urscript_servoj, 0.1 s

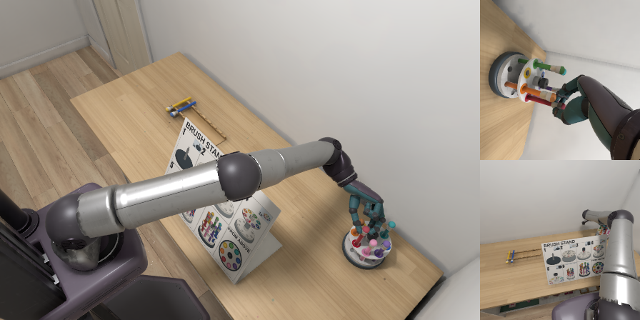R joints 29 77 35 48 76 -79 -135, 647 -369 994, -57 -61 -55, 73 -68 -1, 11, tips 15 33 124, 23 58 125, 6 60 125, -10 43 56, -22 42 51. Torso joints 781. Base. Camera 114 -480 1836, 39 48 -79, 78 -63 0
servoj([0.5103, 1.3417, 0.6143, 0.8315, 1.3179, -1.3712, -2.3559])
rq_move(227)
set_thumb([0.015, 0.033, 0.124])
set_index([0.023, 0.058, 0.125])
set_middle([0.006, 0.060, 0.125])
set_ring([-0.010, 0.043, 0.056])
set_little([-0.022, 0.042, 0.051])
set_torso([0.781])
set_base([0.000, 0.000, 0.0000])

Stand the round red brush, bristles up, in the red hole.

servoj([0.5064, 1.3564, 0.6105, 0.8243, 1.3144, -1.3673, -2.3480])
rq_move(255)
set_thumb([0.017, 0.050, 0.118])
set_index([0.022, 0.050, 0.123])
set_middle([0.006, 0.052, 0.122])
set_ring([-0.011, 0.043, 0.056])
set_little([-0.021, 0.041, 0.052])
set_base([0.000, 0.000, 0.0001])
